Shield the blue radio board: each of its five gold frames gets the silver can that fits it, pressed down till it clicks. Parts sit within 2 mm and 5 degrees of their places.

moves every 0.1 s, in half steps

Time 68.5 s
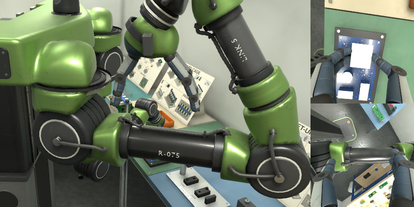C524 R497554382511599508598491484126t500426646i512574647m488574647e550571364 L504691579485595526588501548042t500528645i512469646m488468645e450665490

L500496500t500490498i500511498m500506500
L500494500t500493499i500509498m500503500
L500494500t500495500i500508499m500502501
Lt500496500i500507499m500502500
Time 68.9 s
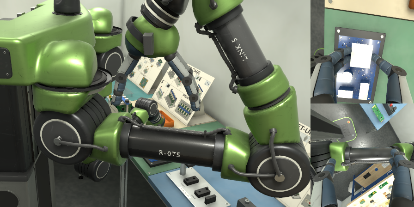C524 R497554382511599508598491484126t500426646i512574647m488574647e550571364 L504690579485596526588501548044t500529645i512468647m488467646e450665490

Lt500497500i500506499m500501500
hold
Lt500498499i500506499m500501500
hold
L500488500t500499500i500503500m500501500
L500474500t500500501i500501500m500501500
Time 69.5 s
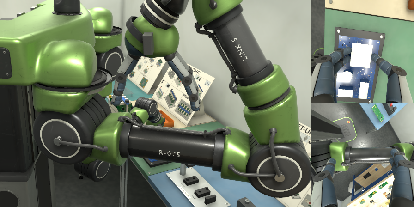C524 R497553382511599508598491484126t500426646i512574647m488574647e550571364 L504689579486596526588500548045t500529646i512467647m488466646e450665490

L500452500502504496500t500501500i500499500m500499500
L500430496505508489500t500503500i500497500m500497500
L497420492505512485500t500507500i500494500m500495500
L496420489506516483500t500515500i500487500m500487500
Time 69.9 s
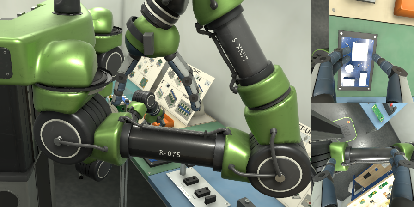C524 R497554382511599508598491484126t500426646i512574647m488574647e550571364 L504678579493596529590493544053t500534646i512464647m488462647e450665491

L497430492506514487500t500522499i500481499m500480500
L498444495504510491500t500521499i500482499m500481500
L496460498m500490499
Lm500497500
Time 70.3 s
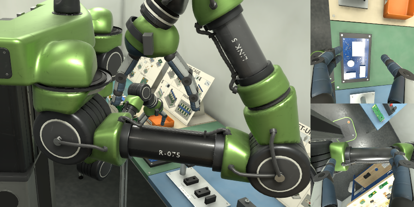C524 R497554382511599508598491484126t500426646i512574647m488574647e550571364 L504669578500595531592488538093t500556645i512446647m488444647e451665491

Lt500502500i500498500
hold
hold
hold
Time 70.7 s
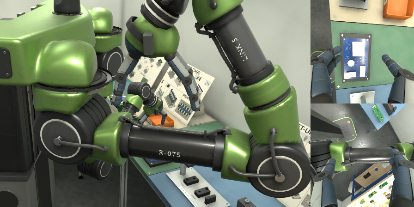C524 R497554382511599508598491484126t500426646i512574647m488574647e550571364 L504669578500595531592488538095t500557645i512444647m488444647e452666492

hold
hold
hold
hold
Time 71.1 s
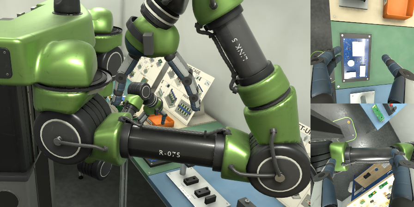C524 R497554382511599508598491484126t500426646i512574647m488574647e550571364 L504669578500595531592488538095t500557645i512444647m488444647e452666492

done
